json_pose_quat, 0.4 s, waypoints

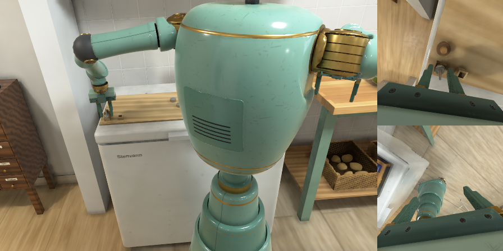R 353 -210 199, 0 0 -100, 0 -100 0, 110. L -20 658 42, 0 0 -100, 71 -70 0, 35. Base. Camera -722 -341 673, 68 51 -52, 58 -81 -4
{"right": {"position": [0.353, -0.210, 0.199], "rotation": [0.000, -1.000, 0.000, 0.000], "gripper": 0.110}, "left": {"position": [-0.020, 0.658, 0.042], "rotation": [0.002, 0.923, 0.385, -0.001], "gripper": 0.035}, "base": [0.000, 0.000, 0.000]}

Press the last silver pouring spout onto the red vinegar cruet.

{"right": {"position": [0.354, -0.210, 0.200]}, "left": {"position": [-0.019, 0.657, 0.042], "rotation": [0.001, 0.925, 0.381, -0.001], "gripper": 0.000}}
